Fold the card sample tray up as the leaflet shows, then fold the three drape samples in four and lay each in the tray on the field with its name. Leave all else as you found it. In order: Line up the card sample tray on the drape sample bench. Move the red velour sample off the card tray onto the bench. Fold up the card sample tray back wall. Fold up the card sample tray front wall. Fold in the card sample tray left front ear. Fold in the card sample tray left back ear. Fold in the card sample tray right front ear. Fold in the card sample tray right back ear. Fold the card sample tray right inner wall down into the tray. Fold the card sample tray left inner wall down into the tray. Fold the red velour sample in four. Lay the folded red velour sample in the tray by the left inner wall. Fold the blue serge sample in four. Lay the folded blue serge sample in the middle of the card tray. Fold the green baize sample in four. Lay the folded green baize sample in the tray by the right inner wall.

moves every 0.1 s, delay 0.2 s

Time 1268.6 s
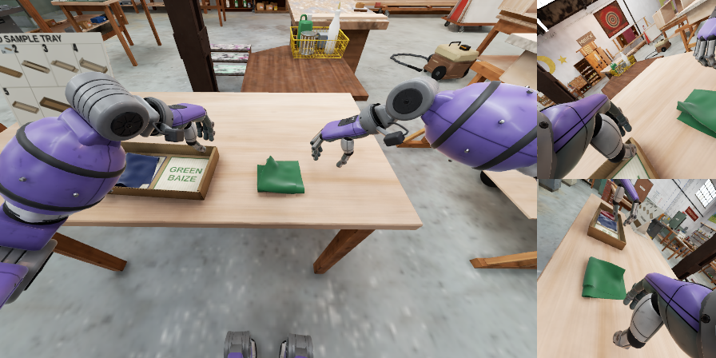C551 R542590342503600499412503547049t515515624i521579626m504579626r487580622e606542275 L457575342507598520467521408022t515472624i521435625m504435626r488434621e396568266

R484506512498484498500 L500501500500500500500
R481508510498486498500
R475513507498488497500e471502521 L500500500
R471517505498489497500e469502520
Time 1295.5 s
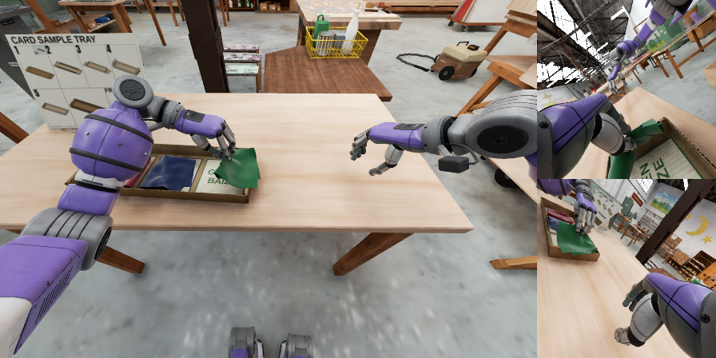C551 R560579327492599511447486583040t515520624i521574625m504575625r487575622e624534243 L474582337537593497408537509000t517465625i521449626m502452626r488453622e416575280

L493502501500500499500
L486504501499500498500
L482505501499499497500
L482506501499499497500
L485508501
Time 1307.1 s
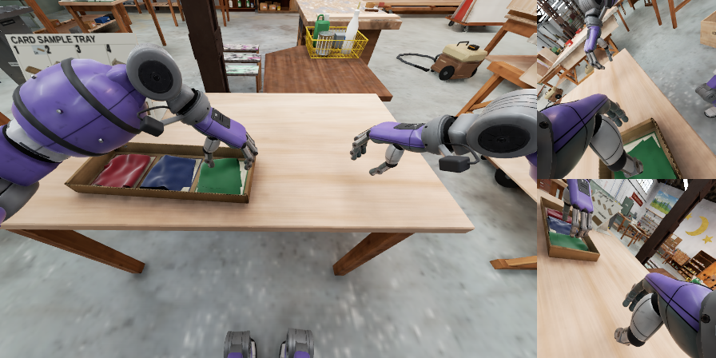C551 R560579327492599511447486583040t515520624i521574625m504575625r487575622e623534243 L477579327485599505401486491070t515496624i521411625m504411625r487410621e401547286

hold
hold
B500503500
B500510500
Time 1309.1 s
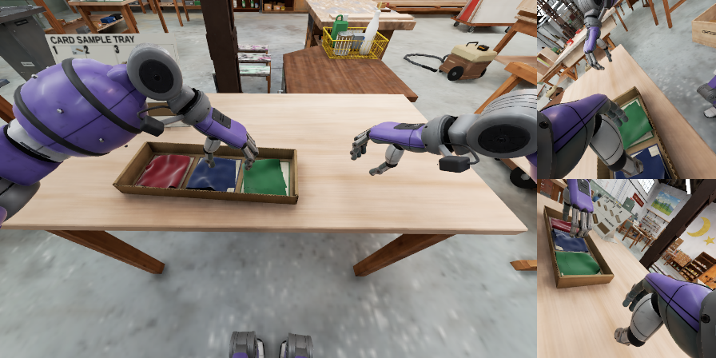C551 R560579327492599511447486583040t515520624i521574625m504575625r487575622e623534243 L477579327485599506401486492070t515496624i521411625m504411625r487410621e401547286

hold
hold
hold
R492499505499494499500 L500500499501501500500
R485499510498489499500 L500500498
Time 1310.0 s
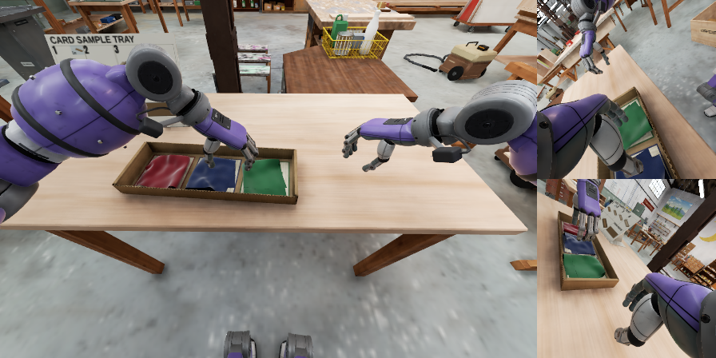C551 R554579331492599507434489574040t515520624i521574625m504575625r487575622e620537253 L478579327485599508401486494070t515496624i521411625m504411625r487410621e401547286

R481498513499486499500 L500500498502502500500
R481499514499486498500 L500500498501502500500
R481499513498485498500 L500500498501502500500
R482499513498485498500 L500499498502502500500
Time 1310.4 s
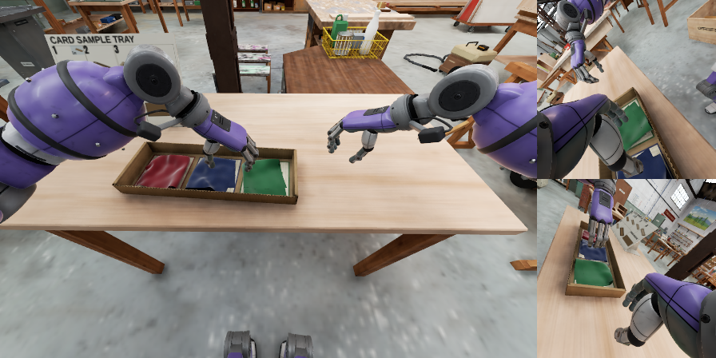C551 R547578336493600504420493560040t515520624i521574625m504575625r487575622e614539265 L478579326486598511401486496070t515496624i521411625m504411625r487410621e401548285

R482498513498486499500 L501499498502502500500
R481498512498486499500 L501500498502502500500
R481498513498486498500 L500500498502502500500
R481498514498486498500e474496526 L499500498502502500500
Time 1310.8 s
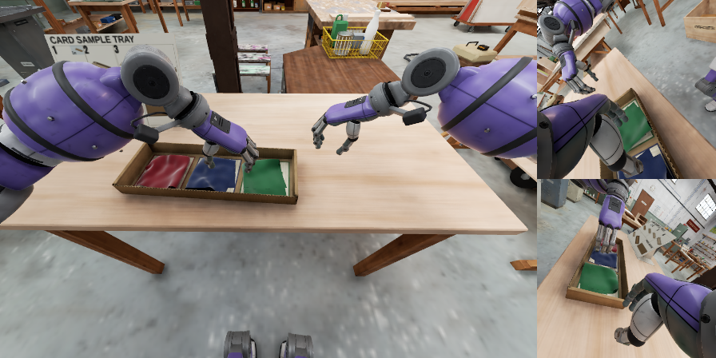C551 R540578341495600500410496544040t515520624i521574625m504575625r487575622e607540273 L478579325486598513401486498070t515496624i521411625m504411625r487410621e400547285

R480499514498486498500e472495525 L500500499502502500500
R479499513498486498500 L502501499501502500500
R474501508499486497500 L508504499501502500500
R469504504501487496500 L516507499501502500500
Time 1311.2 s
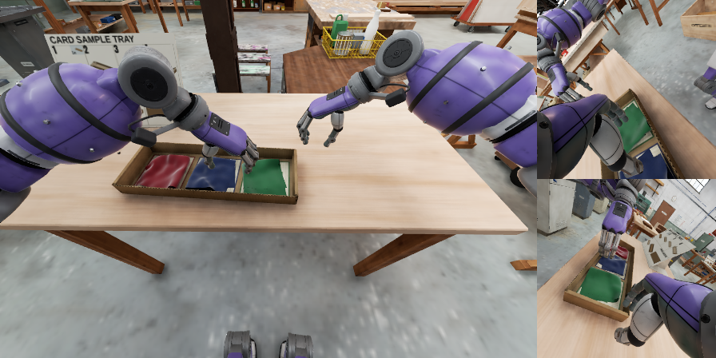C551 R532577347498600496403499525040t515520624i521574625m504575625r487575622e596539284 L478579325486598517401486501070t515496624i521411625m504411625r487410621e400548284

R466506501501487495500 L520509499502502500500
R466505501501487495500 L521509500502502500500
R465505501501487495500 L522509500502503500500
R465506500502487495500 L522508501
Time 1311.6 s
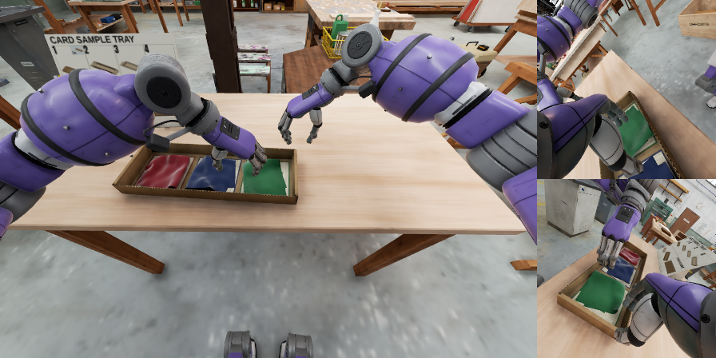C551 R521578349504600495400504505040t515520624i521574625m504575625r487575622e583539293 L483581325487597519401486503070t515496624i521411625m504411625r487410621e403549286

R465507499501487495500e463494512 L522508500501502499500
R466506499501488495500e462493510 L521507500501502499500
R464506499501487495500e459494508 L521507501502502500500
R465508498501488496500e458497506 L520509501502502500500
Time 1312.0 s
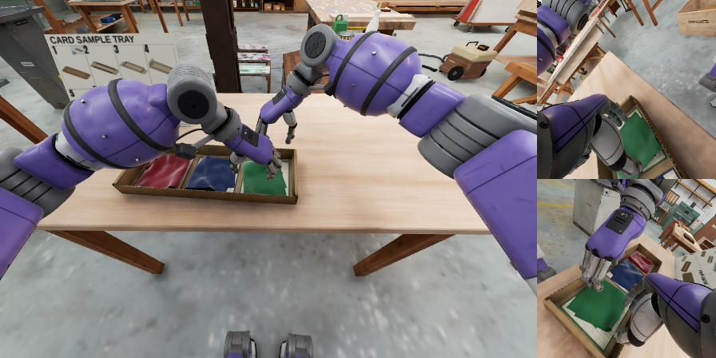C551 R505581349513599498402512484040t515520624i521574625m504575625r487575622e564536300 L493585325488597521401486506070t515496624i521411625m504411625r487410621e411553291

R474518495502491496500e472504502 L514515500
R485526492503495497500e490511499 L507519501
R491534488502497497500e499517498 L504524501
R492531489502498497500e500515498 L504522501
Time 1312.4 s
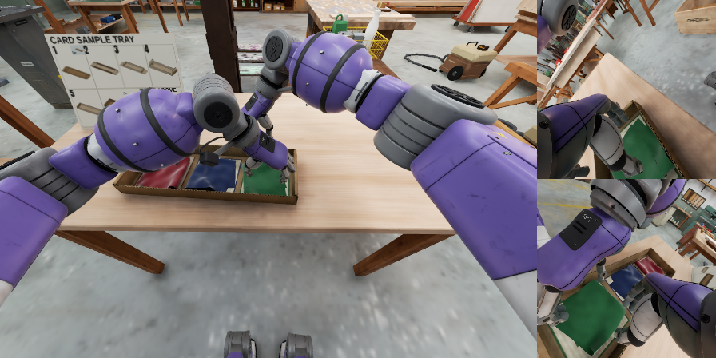C551 R493585349518598502406518471040t515520624i521574625m504575625r487575622e553536302 L500589325488597523401486508070t515496624i521411625m504411625r487410621e416555293

R495523493e499511498 L502517501
R498515497e500507498 L501513500
R500511500 L500510500
R501512500 L500510499
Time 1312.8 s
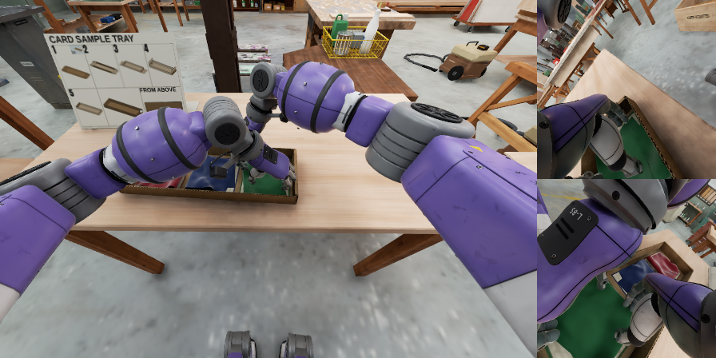C551 R490597344522597505408523468040t515520624i521574625m504575625r487575622e552542301 L501598325488597523401486508070t515496624i521411625m504411625r487410621e416559291

L500505500
L500502500
R501502501
hold
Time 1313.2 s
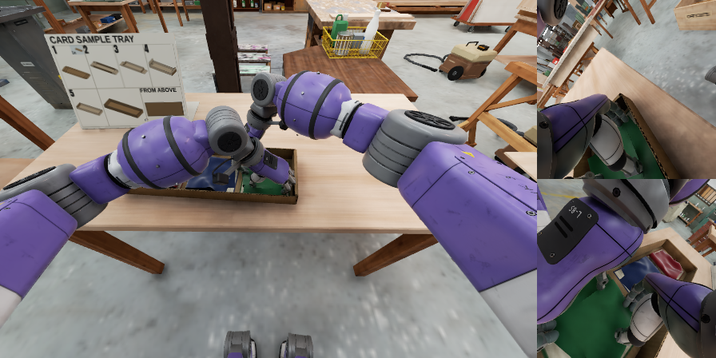C551 R490601345522597505408522468039t515520624i521574625m504574625r487575622e551544301 L501601325489597523401486508070t515496624i521411625m504411625r487410621e416561291

Ri500501501
hold
L499501500
Rm500501501 L497501500
L496501500
L495501500
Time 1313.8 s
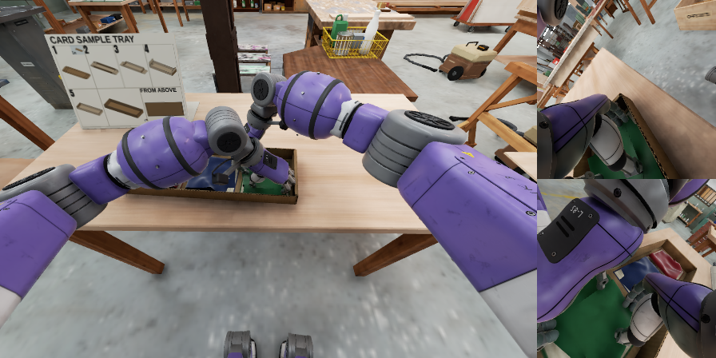C551 R490600345521598505408522468039t515520624i521574626m504574625r487575622e551544301 L501601325489597523401487508071t515496624i521410625m504411625r487410621e416561290

Ri500502500m500502501 L495501500
L495501500i501502501
L496501500
L496501500i501503501
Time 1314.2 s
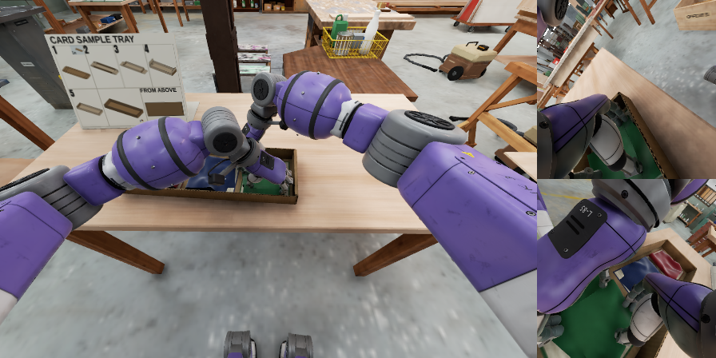C551 R490600345521598505408522468039t515520624i521574625m504574625r487575622e551544301 L499601325489597523401487508071t515496624i521409625m504411625r487410621e414560290

Ri500502500 L495501500
L494501500i501504500
L495501501
L497501501i500503500
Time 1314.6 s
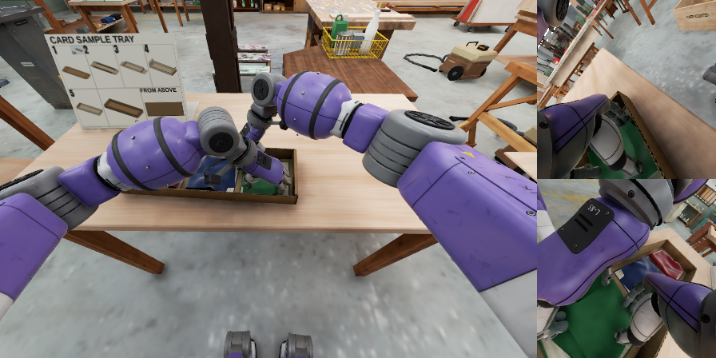C551 R490600345521598505408522468039t515520624i521574625m504574625r487575622e551544301 L498601325489597523401487508070t515496624i521410626m504411625r487410621e413560289

Li500502500
Rm499503500
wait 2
Rm500502501 L499498500
L498495500
L496495500i499500500
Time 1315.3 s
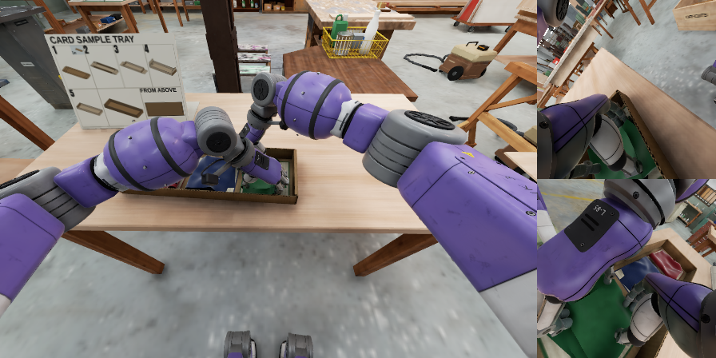C551 R490601345521598505408522468040t515520624i521574625m504575625r487575622e551544301 L497601325489597523401486508070t515496624i521412626m504411625r487410621e412560289

L494498500i500498500
L492500501i500498500
L492501501
L495502501
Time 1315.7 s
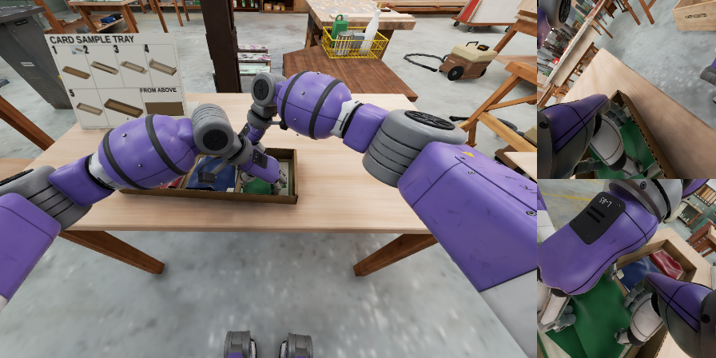C551 R490600345521598505408522468040t515520624i521574625m504574625r487575622e551544301 L495599325488597523401486508070t515496624i521412626m504411625r487410621e410559288

L498503501
L500504501
Rm500502502 L500504500
Ri500502501
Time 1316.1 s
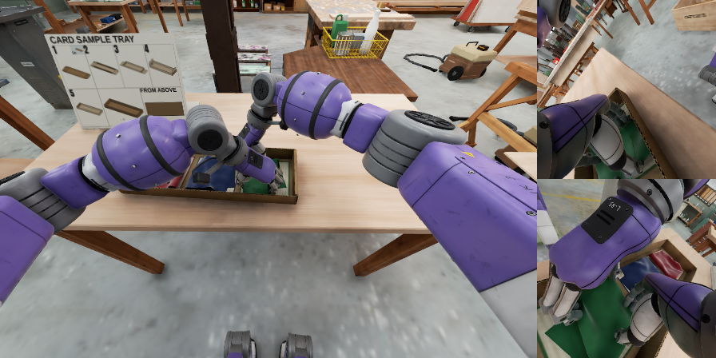C551 R490600345521598505408522468040t515520624i521574625m504574625r487575622e551544301 L493600325489597523401486508070t515496624i521411626m504411625r487410621e409559287

hold
hold
hold
L501501500
Rm500503500 L504501500
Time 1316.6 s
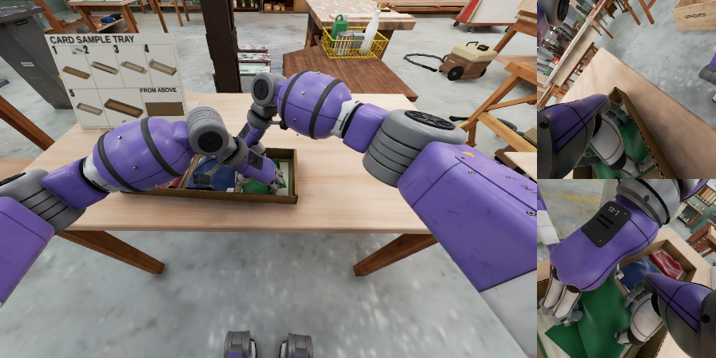C551 R490600345521598505408522468039t515520624i521574626m504574626r487575622e551544301 L493601325489597523401486508070t515496624i521411626m504411625r487410621e409560287

Ri501502500 L505501500
L505501500i500498499
L504501501
Ri500502500 L505501501
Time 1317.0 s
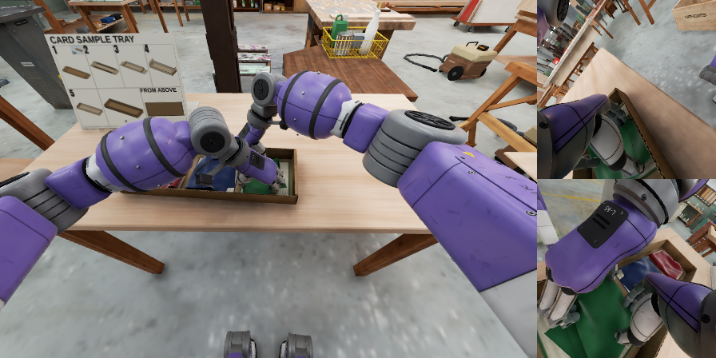C551 R490600345521598505408522468040t515520624i521574626m504574625r487575622e551544301 L494601325489597523401486508069t515496624i521412626m504411625r487410621e410560287

L505501500i500498500
L505500499
L505500499
L506500500i501498500
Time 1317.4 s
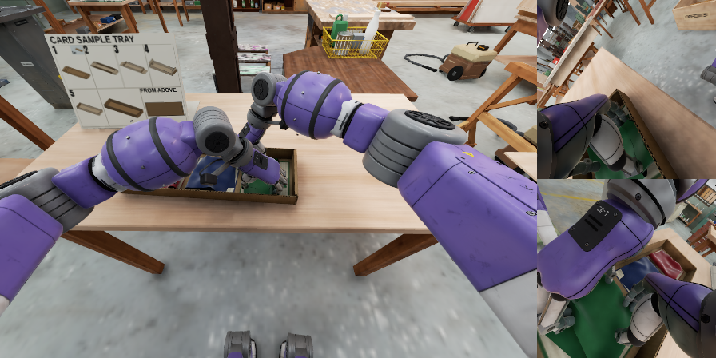C551 R490600345521598505408522468040t515520624i521575625m504575625r487575622e551544301 L496601325489597523401486508070t515496624i521411625m504411625r487410621e412560288

L505500501
L504500501
R500502500 Li500501500
Rm500502501
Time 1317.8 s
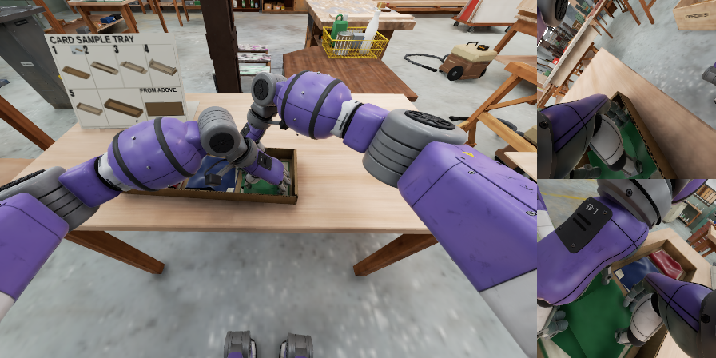C551 R490600345521598505408522468040t515520624i521575625m504575625r487575622e551544301 L498601325488597523401486508071t515496624i521409625m504411625r487410621e414561289

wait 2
Ri499502500 L502500500
L504501501
L504501501
L503500501
